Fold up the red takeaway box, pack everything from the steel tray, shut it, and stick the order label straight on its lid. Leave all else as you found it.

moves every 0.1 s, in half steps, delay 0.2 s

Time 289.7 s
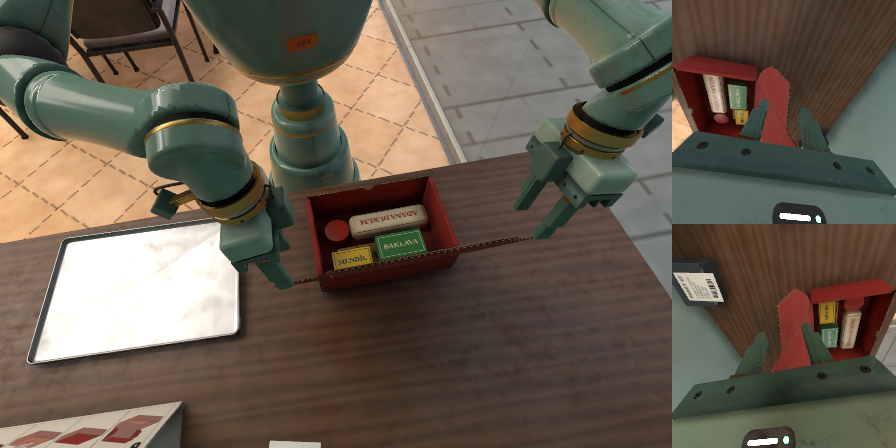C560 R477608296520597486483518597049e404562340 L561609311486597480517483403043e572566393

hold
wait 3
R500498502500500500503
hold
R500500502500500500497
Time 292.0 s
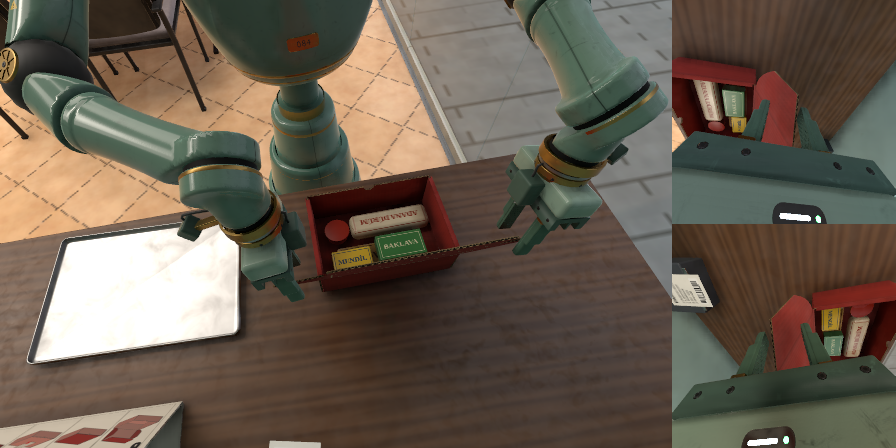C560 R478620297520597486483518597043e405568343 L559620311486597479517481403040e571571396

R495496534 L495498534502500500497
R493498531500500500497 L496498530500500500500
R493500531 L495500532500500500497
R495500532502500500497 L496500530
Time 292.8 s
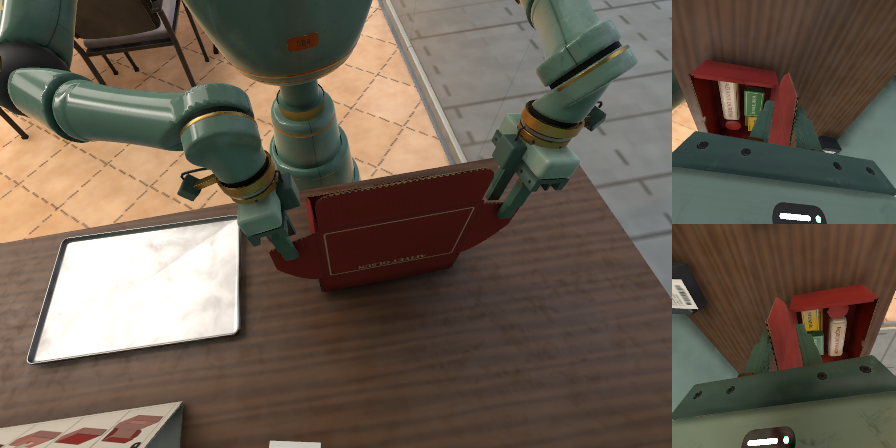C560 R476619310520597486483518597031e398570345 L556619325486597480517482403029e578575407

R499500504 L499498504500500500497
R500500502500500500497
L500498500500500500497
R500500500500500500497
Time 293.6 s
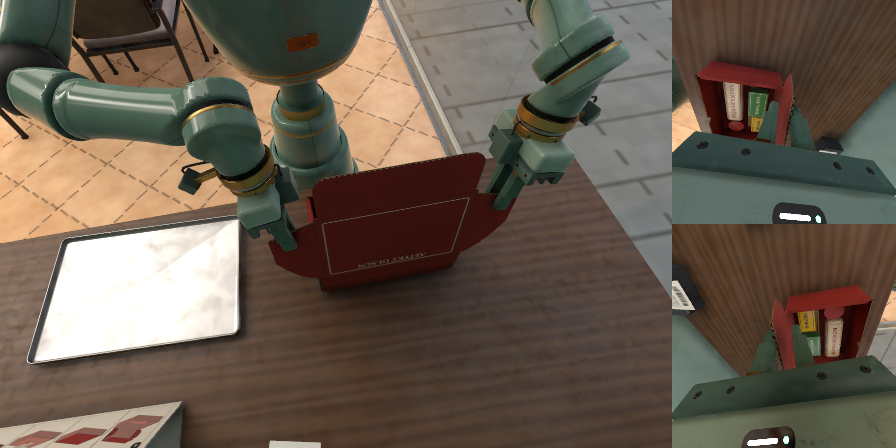C560 R476619312520597486483518597019e397570345 L556619326486597480518482403017e578575408

R500498502 L500500502500500500497
R500498502500500500497
L500498500500500500497
R500500500500500500497
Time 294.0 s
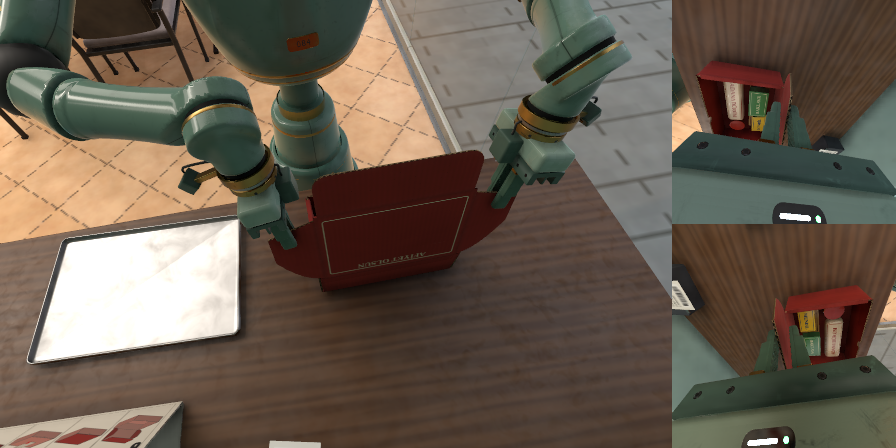C560 R476619312520597486483518597013e397570345 L556619326486597480517482403011e579575408

L500498500500500500497
R500498502500500500497
hold
R500500500500500500497
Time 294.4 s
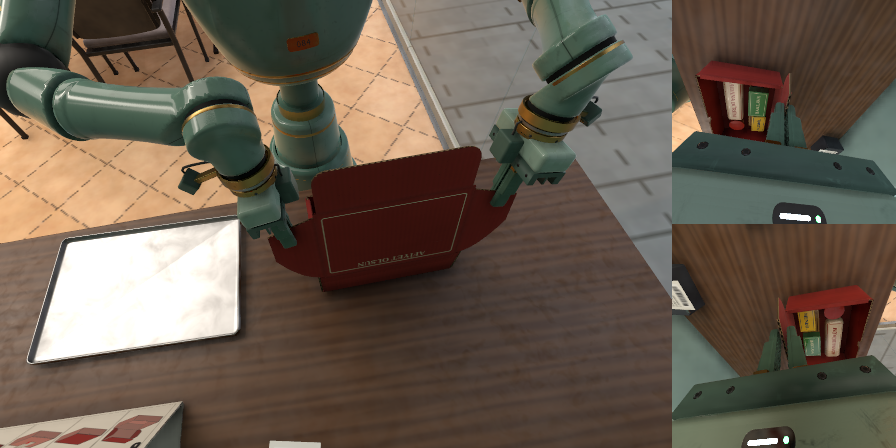C560 R476619312520597486483518597011e397570345 L556619326486597480517482403002e578575408

R500500500
hold
L498500502
hold
R500500502500500500507
hold
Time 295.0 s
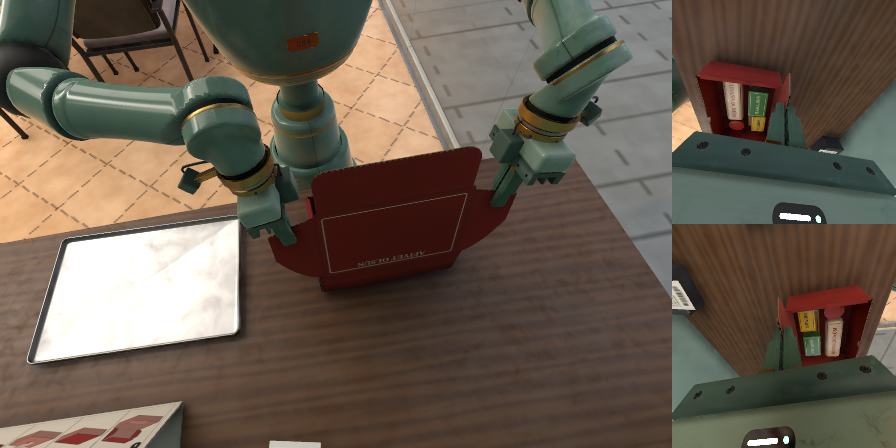C560 R476619312520597486483518597002e397570345 L556619326486597480517482403002e578575408

hold
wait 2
R500500502500504500500 L500500502500496500500
R499502504500508498500 L499500504500492500500
R499502506500514498500 L497502506500486502500
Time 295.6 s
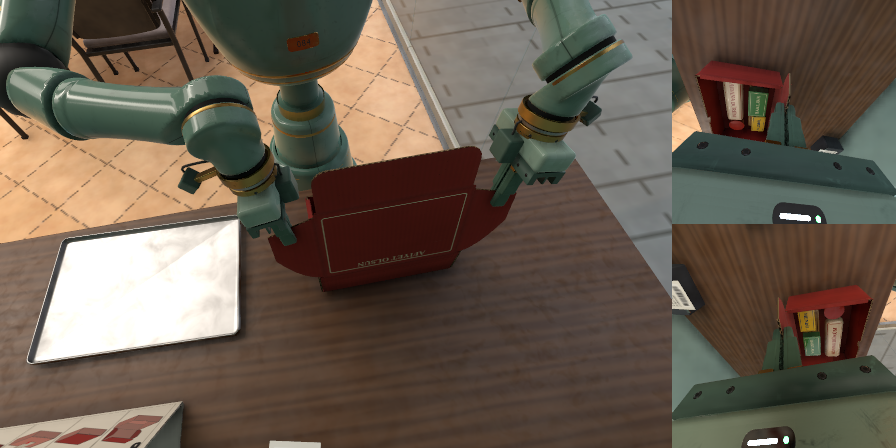C560 R476619312520597486483518597002e397570345 L556619326486597479517482403002e578575408

R499502508501518496500 L497502508500482502500
R499502508503522496500 L497502508501478504500
R501502510503524496500 L497502510501476504500
R501502510501526496500 L497502510499474504500e500512514
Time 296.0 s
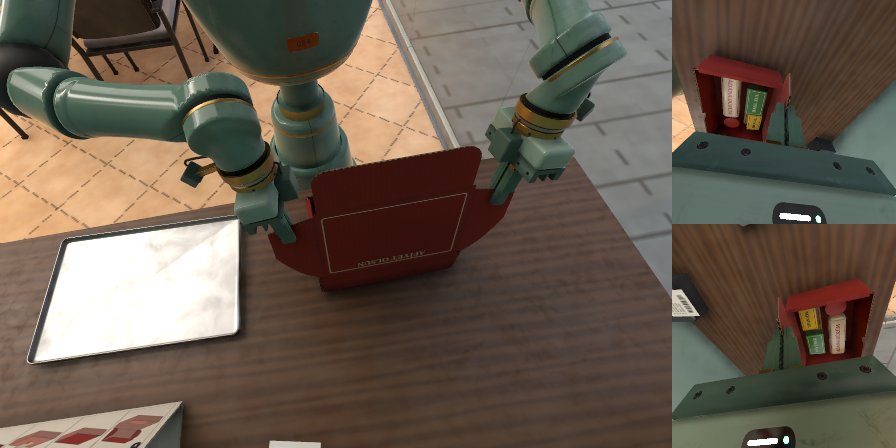C560 R475619313520597483495518598002e396570346 L556619327486596477529482406002e579576410

R501502510501526496500 L497502510499474504500
R501502510501526496500 L495502509499474506500
R501502508501526496500 L495502509499474506500
R503502509503526496500 L495502509501474504500
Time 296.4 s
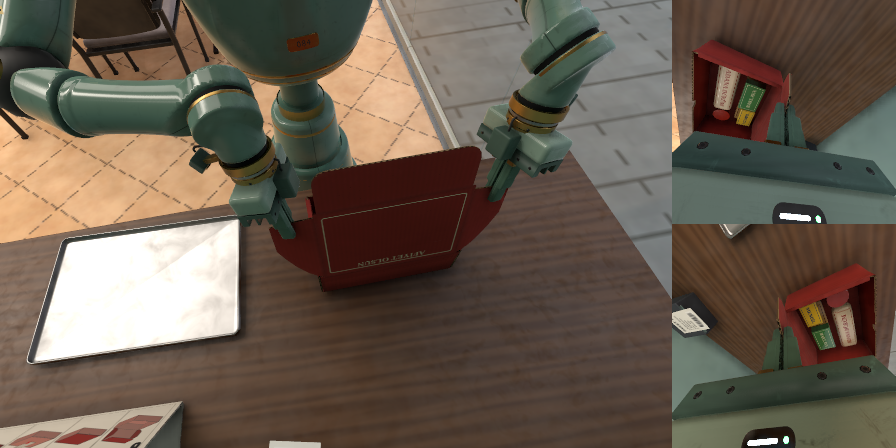C560 R476620315520596480512517598002e396572347 L555620329488596475545483412002e579578412

R503502509503526496500 L495502509501474504500
R503502509501526496500 L493502507499474504500
R503502509501528496500 L493502507499472506500
R505500509501528496500 L493502507501472506500
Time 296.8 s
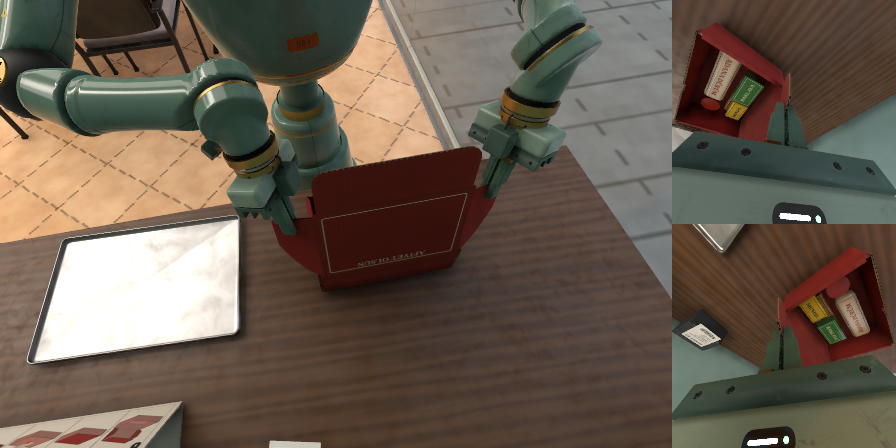C560 R476620317519595477534516593002e396573348 L554620331490595472563484424002e580579415

R505500507501526496500 L493502507501474504500
R505500509501526494500 L493502507499474504500
R505502509501526494500 L491504507499474504500
R507502509501526496500 L491502507499474504500
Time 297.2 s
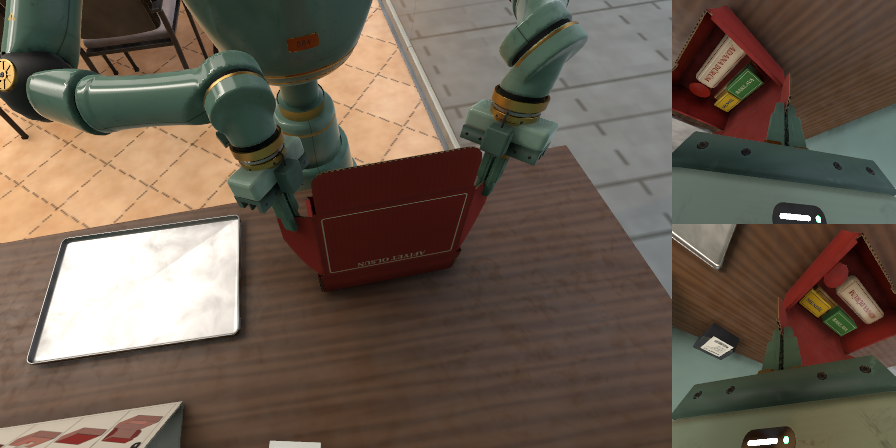C560 R477620319517595474552514584002e397575349 L553620332492595469578487439002e579581417

R507502507501526496500 L491502505499474504500
R507502507501526496500 L491502505501474506500
R507502507501526494500 L491502505501474506500
R507502505501526494500 L491502503499474504500
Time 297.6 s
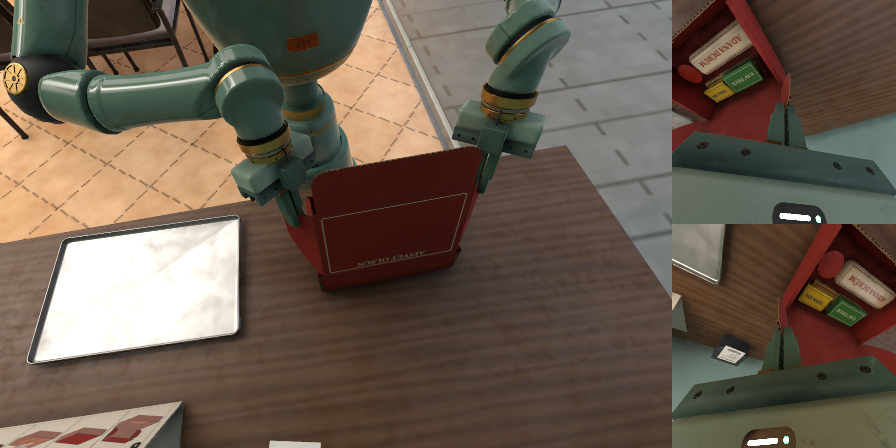C560 R478621320515594471568511572002e399576350 L551620333495594467589489456002e578582418

R507502505501526496500 L491500503499474504500
R508502503501526496500 L492500501499474504500e486512500
R508502503501526496500 L492500501499474506500
R507502505501526494500 L492500501499474506500
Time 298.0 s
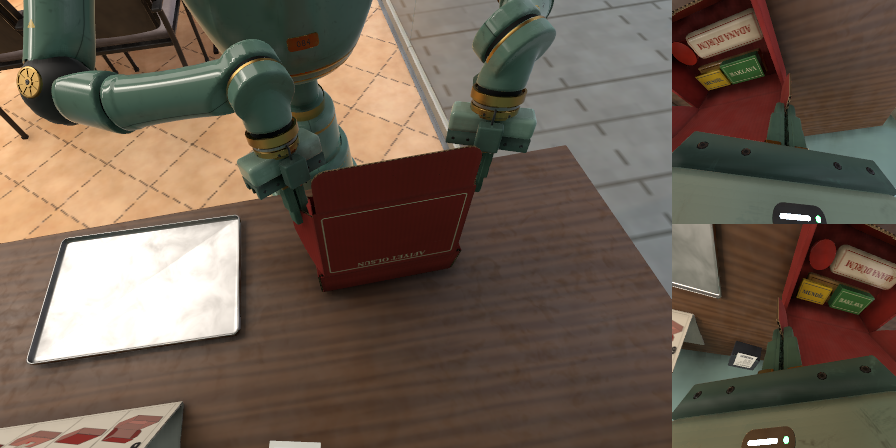C560 R480621322513594469581508558003e402578350 L549621334499594466596492474002e576584418

R507502505501526494500 L492500501499474504500
R507502505501526496500 L490500501499474504500
R507502505501526496500 L490500501499474506500
R509502505499526496500 L490500499499472506500
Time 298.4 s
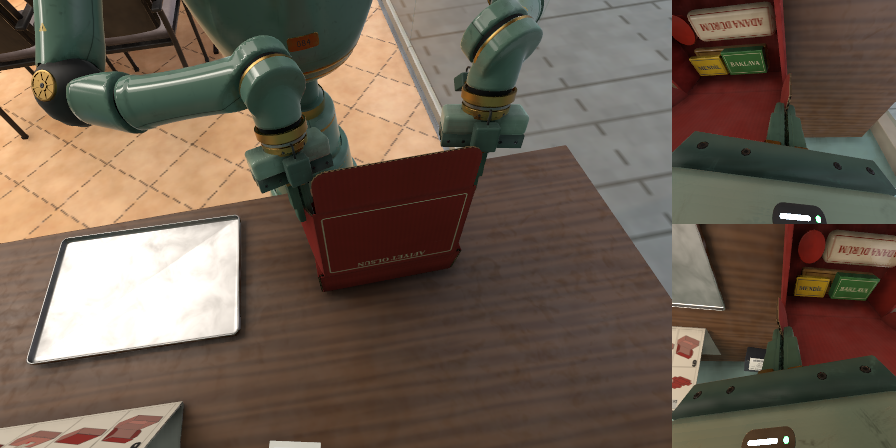C560 R481621323510594467591505541003e406580351 L547621334502594466600495493002e574586418

R509502505499528494500 L488500498497472504500
R510502503499526494500 L488502500497474504500
R508502503499524496500 L490502501497476506500
R505502505497522495500 L493502503493480505500
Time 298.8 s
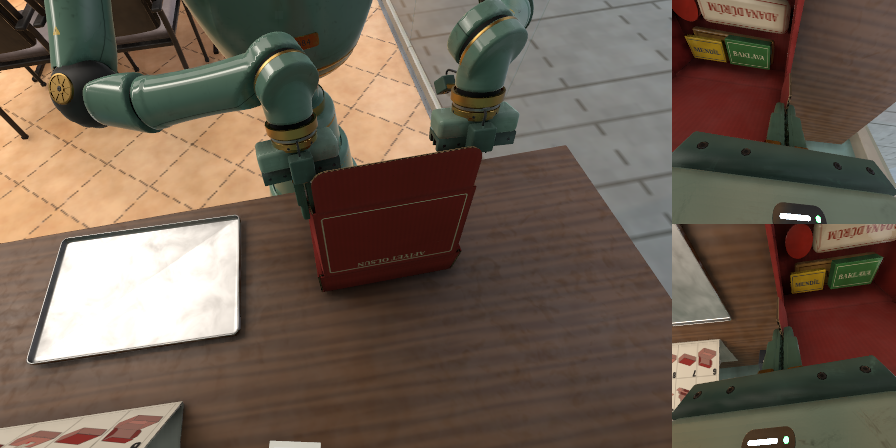C560 R483621324507594465598501521003e409581352 L545621334506594465599499513002e571588417

R503504507493516495500 L495504507491484503500
R500508512486508496500 L498508514486490500500
R496512516482504495500 L499512520482496497500
R495516519482502497500 L499514522482500497500
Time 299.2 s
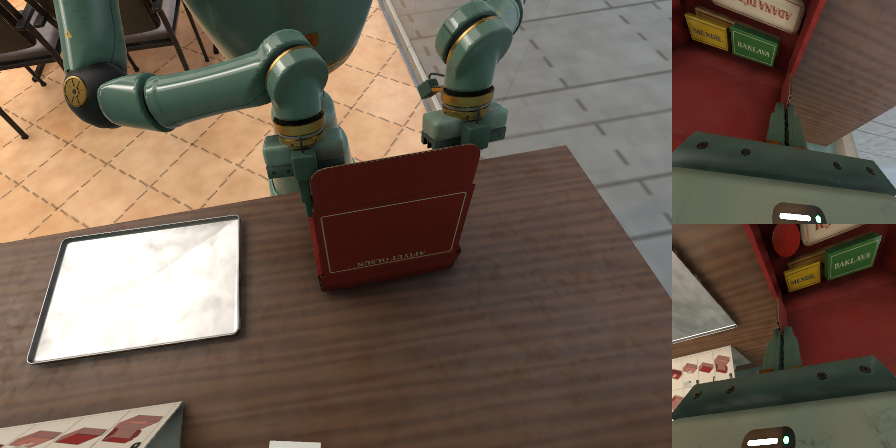C560 R485622325505592460600498508003e411584354 L543622335509592461596502527002e569591421

R495516518482502497507 L499516520484500498500
R494516515482500497500 L497516520484500498500
R494516515484500498500 L497516518482500497500
R496516514484500498500 L499516518482500497500
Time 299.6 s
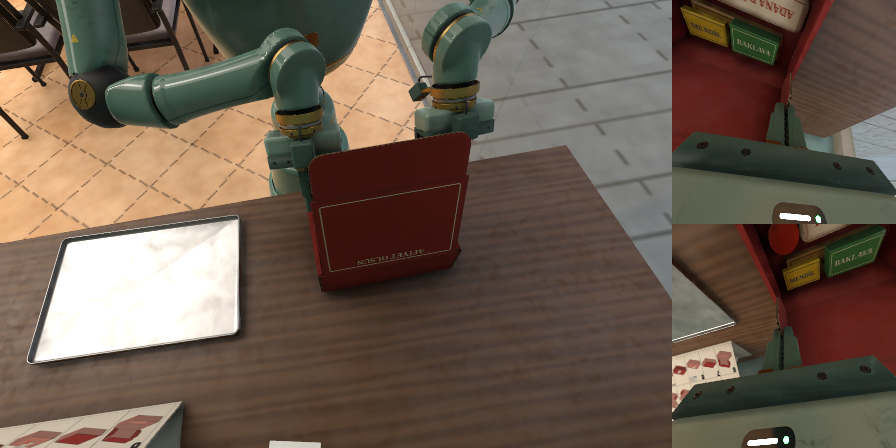C560 R484624329507585447600496508003e408587358 L543624339511585448596504527002e572593431

R496516514482502497500 L500516516484498498500
R496518512484502498500 L500518514486498498500
R497516510486502498500 L500516512488500498500
R497514508490500499500 L501512510492500499500
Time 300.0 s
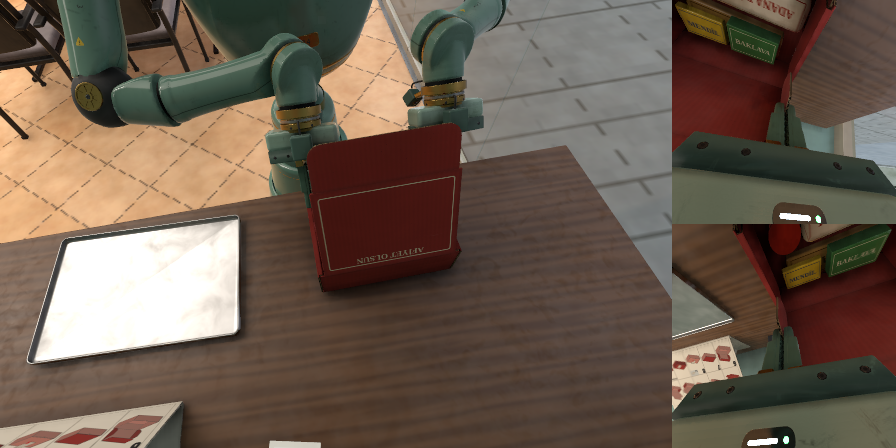C560 R483627332509577436600495509003e406590361 L542627343513576437596505526002e573593440

R497510504494500499500 L501508506494500499500
L501506504
R498504500
hold
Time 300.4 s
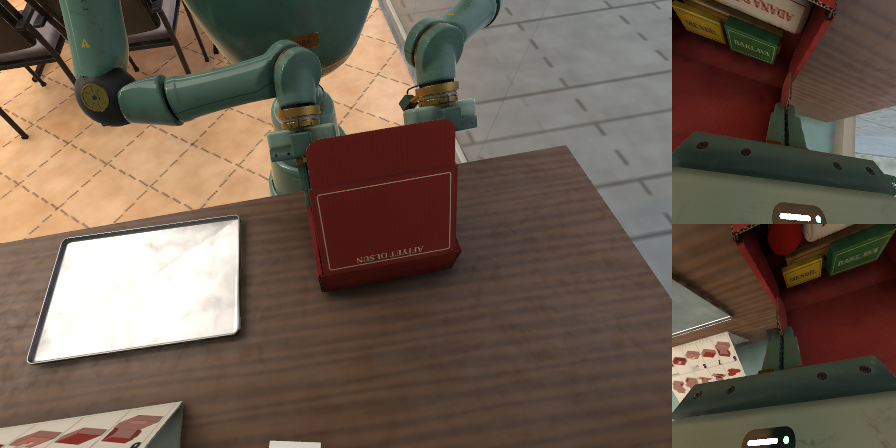C560 R483629334510571431599495509003e406591363 L542629344514571431597506525002e573594443

hold
R498506502498502500500 L502504502498498500500
R497510504494502499500 L501508504496498499500
R497514506490500499500 L501512506492498499500
R497518508488500498500 L503516509488498498500
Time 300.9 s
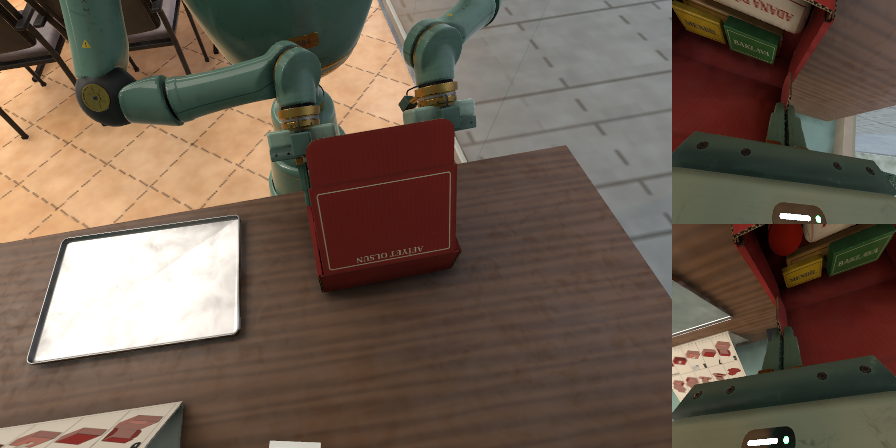C560 R483630334510570429599495509003e406591364 L542630345514570430597506525002e573594445

R497518508486500498500 L502516510486500498500
R497518508486502498500 L501516510486500498500
R497520508486502498500 L501518510486498498500
R497520508486500498500 L501520510486498498500
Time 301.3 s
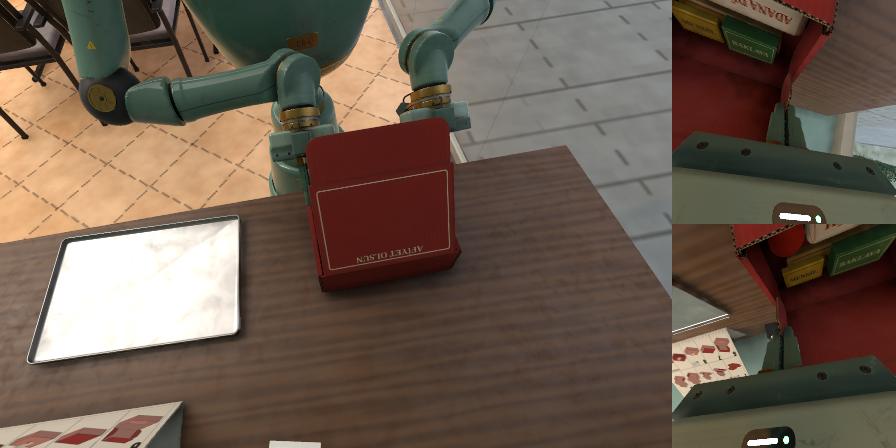C560 R483633336512562422599494510003e406593366 L542632346515562423597507524002e572594450

R497520506486500498500e504504503 L501520508486500498500
R497520506486500498500 L501520508486500498500
R497520506484500500500 L501520508486500496500
R497520506486500500500 L501518508486500496500
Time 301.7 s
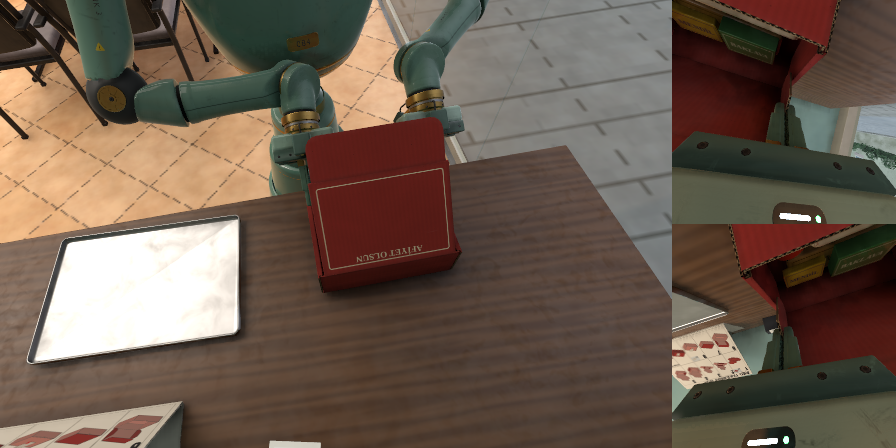C560 R482636338513552416599493511003e407595368 L541636348516552416597507523002e570595455

R497516504490500499500 L501514506490500499500
R498512502494500499500 L499510504494500499500
R498508502496500499500 L499506504498498500500
hold
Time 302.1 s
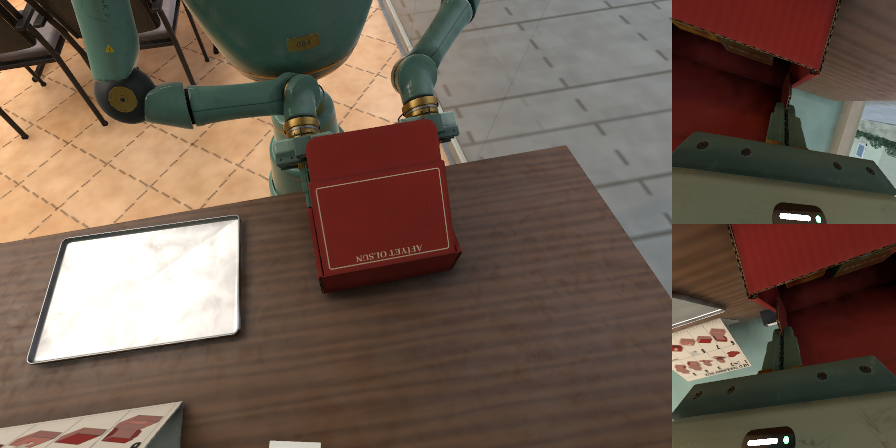C560 R482640339514543411599493512003e408596370 L541639350517542411597507522002e567597459

hold
hold
hold
R500502500502500500515
R500502500502500500513
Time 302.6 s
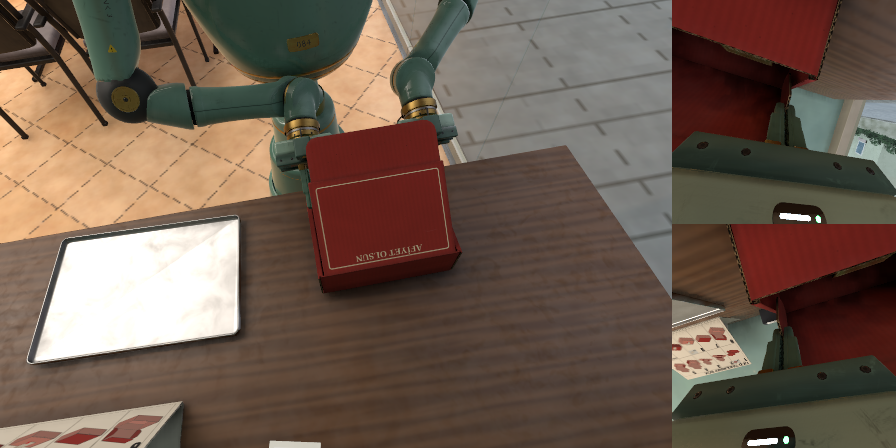C560 R482640339514541410599493512003e408596370 L541640350517542411597507522002e566597459

hold
hold
R500500500
hold
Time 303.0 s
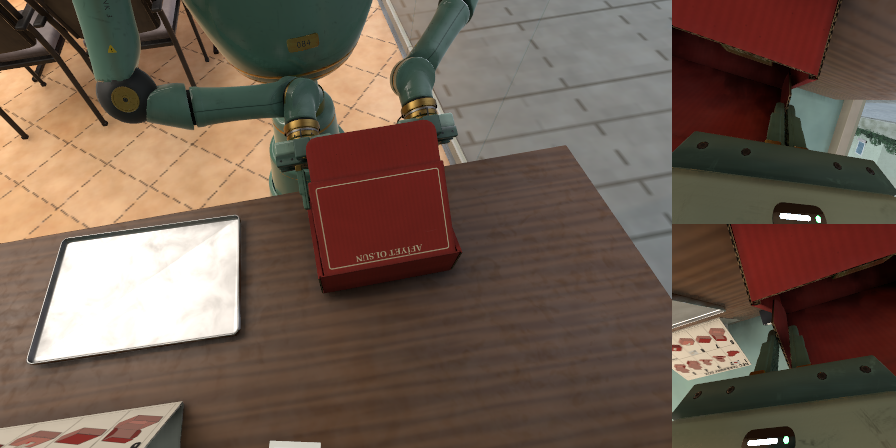C560 R482640339514542410599493512016e408596370 L541640350517542411597507522002e567597459

R499498504
R498494512
R495490521
R493484531
R493482533
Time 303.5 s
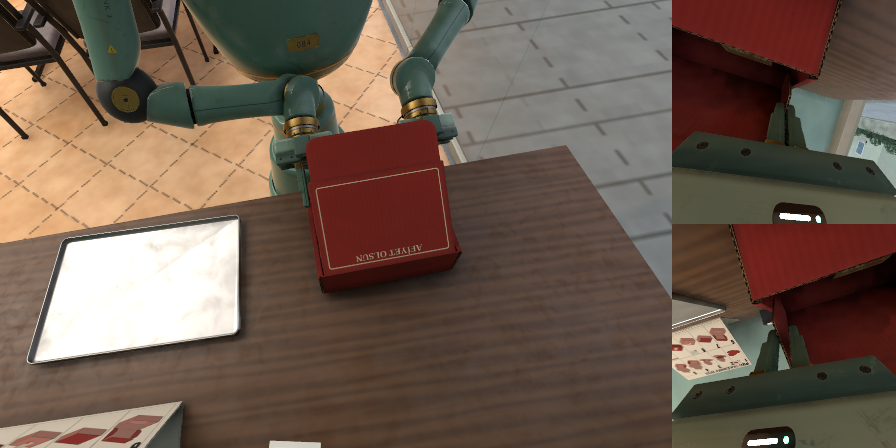C560 R482639342514542411599493512016e407597372 L541640350517542411597507522002e567597459

R494486529498498500500e495504509
R493488519494492501504
R488490510488484502500
R483492504483478504500
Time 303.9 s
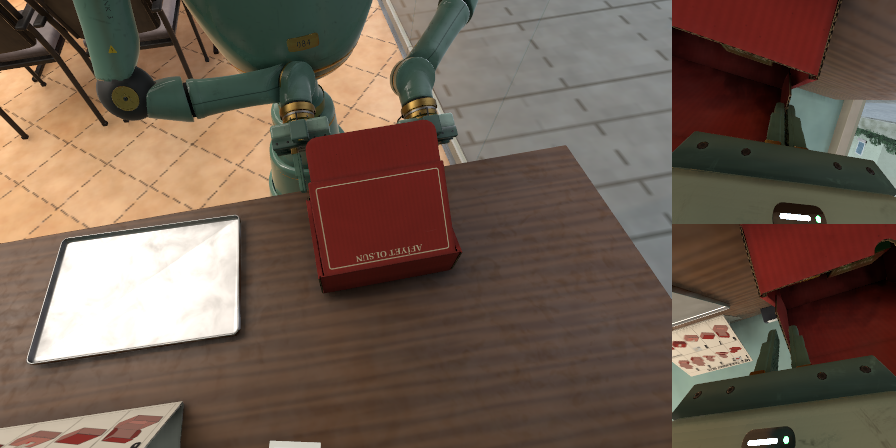C560 R480636348516541410599494515020e405598373 L541640350517542411597507522002e566597459

R478494499483476506500
R476496498483476506500
R476496496483476504500
R478494497483476504503e476470468
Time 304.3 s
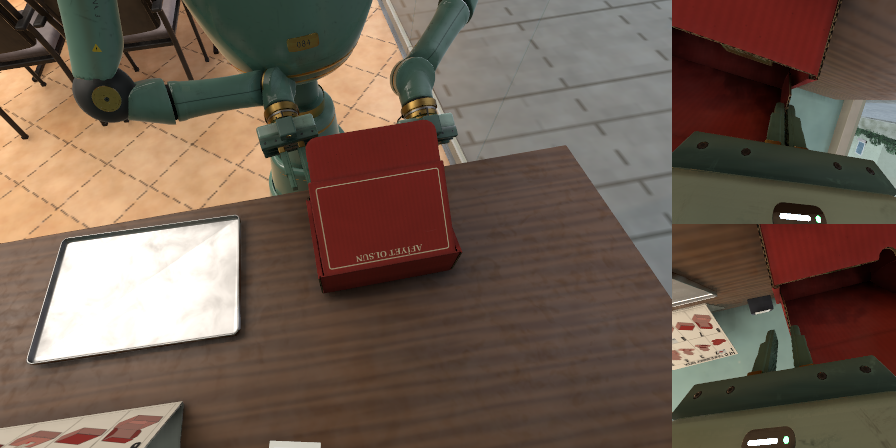C560 R476635348531530410595500532020e398593368 L541640350517542411597507522002e566597459

R482494497483476504500
R486492498483476504497
R488492498483478504500e476478484
R488490500483478504500e471482492
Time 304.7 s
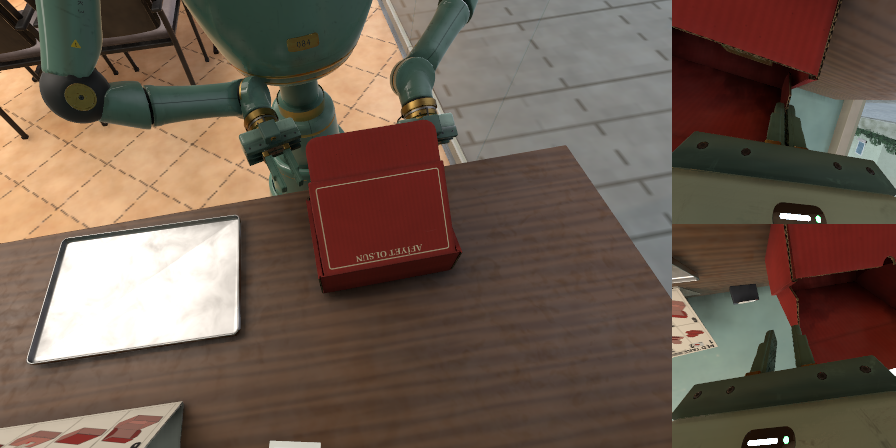C560 R471634347546520414587507548020e393587361 L541640350517542411597507522002e566597459

R488490500483476506500e469480493
R488488500483476504500e469478493
R490488501483476504500e471478494
R491490503483476504505e473480494
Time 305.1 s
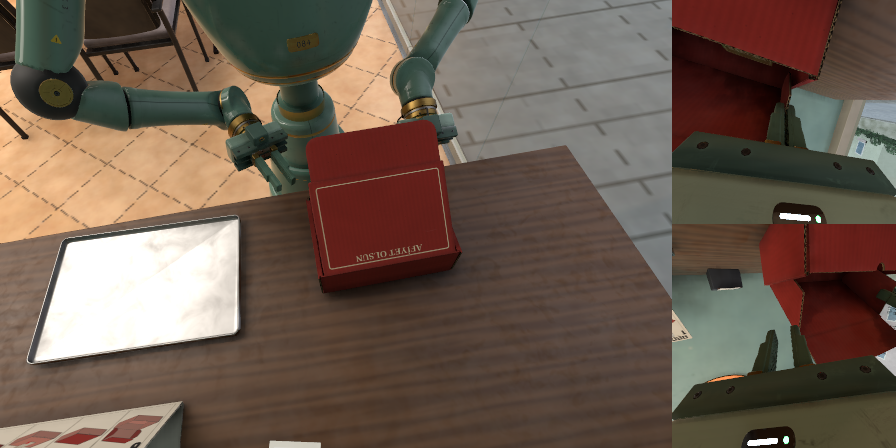C560 R469632347560511421577517561020e387582360 L541640350517542411597507522002e566597459

R492490501483476504500e475478494
R492490501483476504500e475478494
R496488501483476504500e476480496
R498488502483476506500e478480497
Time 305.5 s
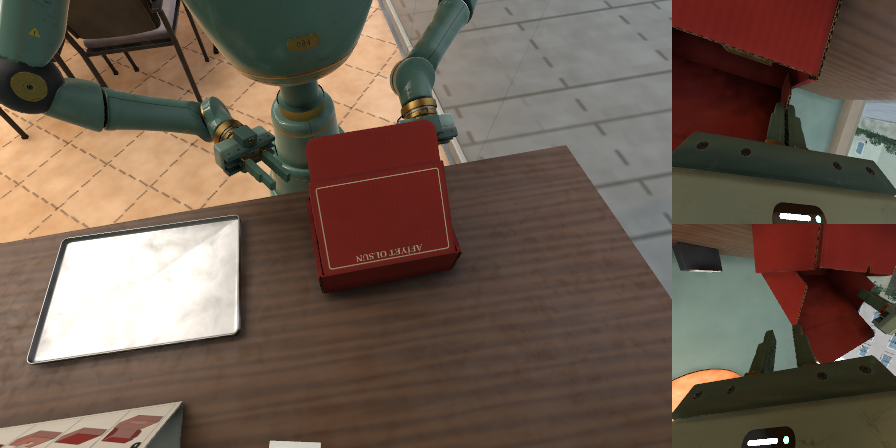C560 R467629347573504432565527571025e381578358 L541640350517542411597507522002e566597459

R499488504481476505500e481480495
R501488504483476504503e482482495
R501488504483476504500e484482496
R503488505483476504497e486482496
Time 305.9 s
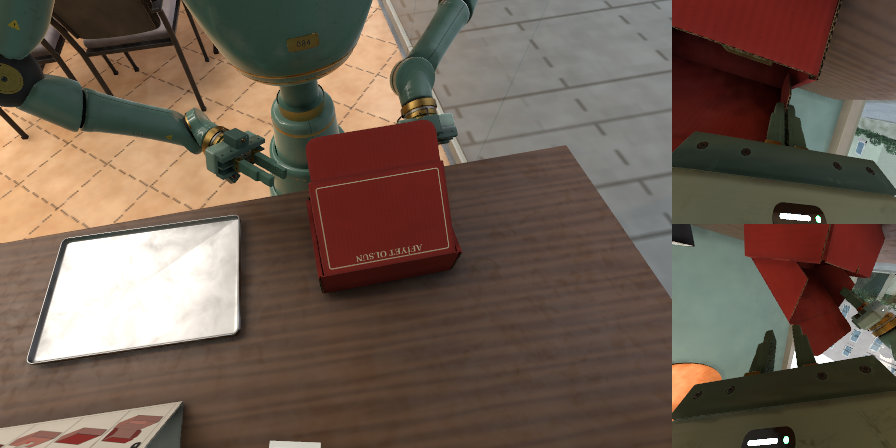C560 R467627348584499446550539577028e377574358 L541640350517542411597507522002e566597459

R503488505483476504500e486482496
R506488503483476504500
R506488503483476504500e496480489
R508488503483476504500e493482491
